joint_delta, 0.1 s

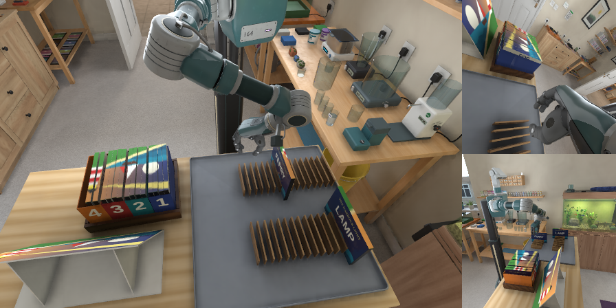R joints 96 32 -119 101 -74 99 21, 415 -156 188, -4 0 -100, -71 -70 3, 31, tips 15 24 124, 24 70 126, 6 70 125, -10 40 66, -21 39 60. Torso joints 842. Base. Camera 856 -416 757, -60 27 -76, 40 92 1

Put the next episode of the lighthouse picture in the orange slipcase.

R495413510496450510437501t500500500i500500500m500500500r500500500l500500499 B500500500
